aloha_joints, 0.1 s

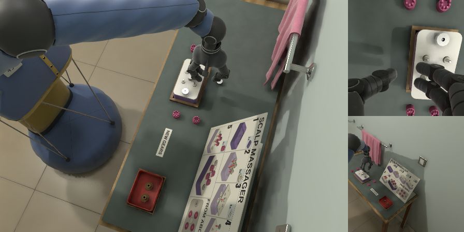R joints 132 -15 -131 84 -40 45 4, 731 281 108, 0 -1 -100, -98 -19 1, 31, tips 0 -27 177, 15 26 178, -15 26 178. Torso joints 480. Camera 942 -239 1114, -23 30 -93, 87 48 -5
[2.310, -0.266, -2.285, 1.468, -0.697, 0.793, 0.061, 0.20, 0.000, -0.027, 0.177, 0.015, 0.026, 0.178, -0.015, 0.026, 0.178, 0.480]

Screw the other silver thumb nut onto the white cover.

[2.331, -0.300, -2.337, 1.447, -0.600, 0.817, -0.288, 0.20, 0.000, -0.027, 0.177, 0.015, 0.027, 0.178, -0.015, 0.026, 0.178, 0.479]
